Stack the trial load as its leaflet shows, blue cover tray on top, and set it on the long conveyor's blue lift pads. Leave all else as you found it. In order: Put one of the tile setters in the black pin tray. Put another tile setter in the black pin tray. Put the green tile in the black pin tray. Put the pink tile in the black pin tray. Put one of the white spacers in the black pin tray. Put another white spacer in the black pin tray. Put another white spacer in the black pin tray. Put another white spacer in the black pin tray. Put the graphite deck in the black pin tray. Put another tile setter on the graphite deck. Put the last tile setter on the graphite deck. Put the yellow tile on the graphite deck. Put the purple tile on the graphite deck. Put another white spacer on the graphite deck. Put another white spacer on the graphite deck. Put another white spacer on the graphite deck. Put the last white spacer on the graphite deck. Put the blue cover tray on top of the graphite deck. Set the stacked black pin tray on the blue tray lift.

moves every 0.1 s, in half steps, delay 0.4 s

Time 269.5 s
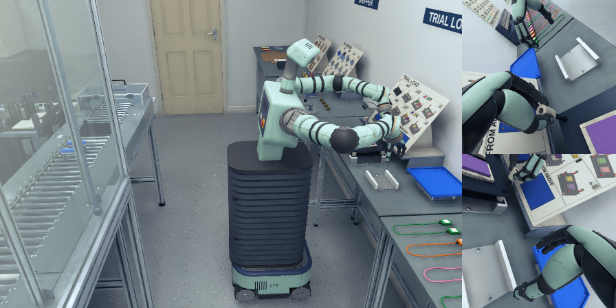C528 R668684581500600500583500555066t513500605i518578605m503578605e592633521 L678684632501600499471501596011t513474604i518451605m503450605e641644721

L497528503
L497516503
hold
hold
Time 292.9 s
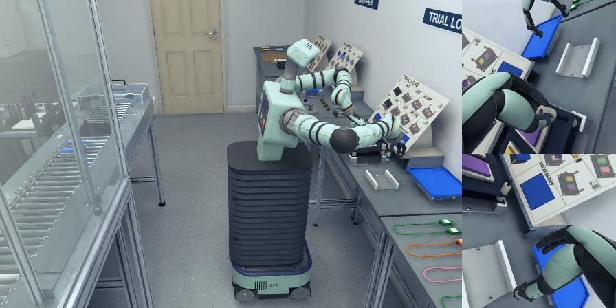C528 R668684581500600500583500555066t513500605i518578605m503578605e592633522 L644683630500600501412500548011t513474604i518451605m504450606e641632714

L497534503
L499538502
L499530502
L496516502
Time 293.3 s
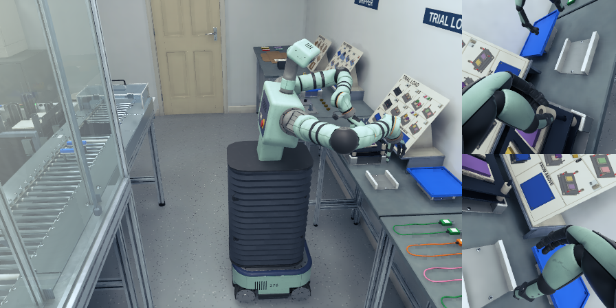C528 R668684581500600500583500555066t513500605i518578605m503578605e592633522 L644686630502600506412499548011t513474604i518451605m504450606e641632711

hold
hold
hold
R494498500502508501500t500498500i500502500m500503500 L499498502t500495499i500502500m500503499
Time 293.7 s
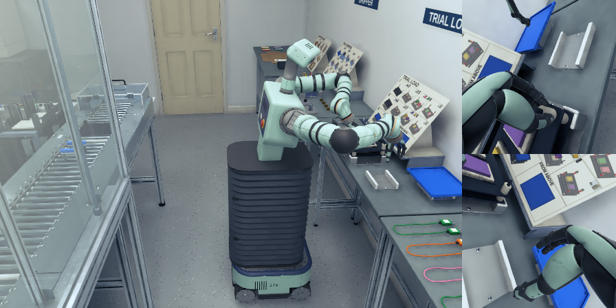C528 R668684581500600500583500555066t513500605i518578605m503578605e592633522 L644694630502600506412499548011t513474604i518451605m504450606e642638710

R487498499506516502500 Lt500501500i500501500m500501500
R479498497510526504500 Li500499500m500499500
R471500494515534505500 L497494503500498500500t500501500i500498500m500498500
R465502491516542506500 L497486503t500502500i500497500m500497500
